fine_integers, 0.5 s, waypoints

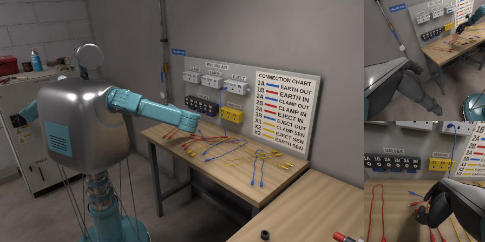R 500 -282 121, 40 41 -82, 71 -70 0, 8, tips 18 31 107, 18 63 108, 6 43 74. L 307 350 230, -17 -38 -91, -91 42 0, 96, tips 15 12 123, 21 -106 124, 4 -106 125. Base. Camera -717 -1038 790, 77 49 -41, 51 -86 -6
50049,-28244,12084,-25814,-10768,-8014,761,1775,3064,10671,1768,6311,10790,648,4340,7438,30669,34969,23017,14866,-23215,3313,9600,1519,1197,12310,2119,-10568,12423,408,-10622,12529,0,0,0

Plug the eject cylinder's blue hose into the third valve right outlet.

50940,-28249,9926,-25361,-11468,-7992,761,1778,3057,10673,1760,6282,10786,645,4351,7460,30668,34971,23022,14865,-23216,3313,9600,1519,1197,12310,2119,-10568,12423,408,-10622,12529,4,1,1
